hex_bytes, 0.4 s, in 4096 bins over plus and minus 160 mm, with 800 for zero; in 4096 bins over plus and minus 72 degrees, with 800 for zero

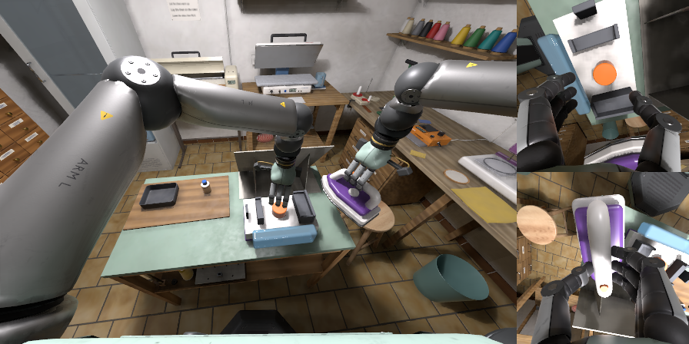R 332 427 381, 0 100 0, -86 0 -52, 22, tips 0 -21 144, 23 19 147, 0 19 146, -23 19 147. L 79 498 385, -1 100 0, 25 1 97, 79, tips 0 49 145, 23 -47 147, 0 -47 147, -23 -47 147. Base. Camera 705, 0 71 70, 100 0 0

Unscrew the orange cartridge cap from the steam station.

800800800800800800F268008008008008008008008008008008008007A6833A7A8097FB7C45E6800800800800800800800800800800800800800800800
